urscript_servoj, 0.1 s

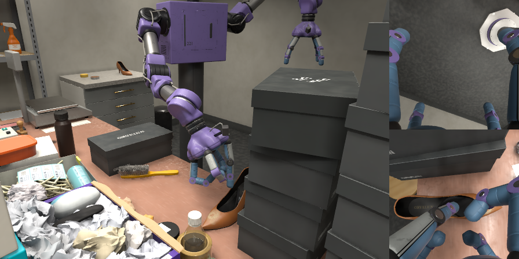R joints 48 11 43 52 -74 129, 868 -315 857, 52 28 -80, -39 -76 -52, 15, tips 0 -1 179, 34 0 132, 0 34 132, -34 0 132. L joints -6 132 121 -76 76 -87, 444 406 1140, 0 0 -100, 0 -100 0, 195, tips 0 110 179, 110 0 179, 0 -110 179, -110 0 179. Camera 1465 -742 1297, -83 43 -35, 46 89 0
servoj([0.8386, 0.1941, 0.7423, 0.8998, -1.2836, 2.2579]) # right
rq_move(236) # right
set_thumb([0.000, -0.001, 0.179]) # right
set_index([0.034, 0.000, 0.132]) # right
set_middle([0.000, 0.034, 0.132]) # right
set_ring([-0.034, 0.000, 0.132]) # right
servoj([-0.1088, 2.3096, 2.1051, -1.3277, 1.3241, -1.5109]) # left
rq_move(0) # left
set_thumb([0.000, 0.110, 0.179]) # left
set_index([0.110, 0.000, 0.179]) # left
set_middle([0.000, -0.110, 0.179]) # left
set_ring([-0.110, 0.000, 0.179]) # left

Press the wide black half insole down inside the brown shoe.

servoj([0.8796, 0.1722, 0.6389, 0.8904, -1.2354, 2.2049]) # right
set_index([0.034, 0.000, 0.133]) # right
set_middle([0.000, 0.034, 0.133]) # right
servoj([-0.1082, 2.3060, 2.1043, -1.3294, 1.3258, -1.5117]) # left
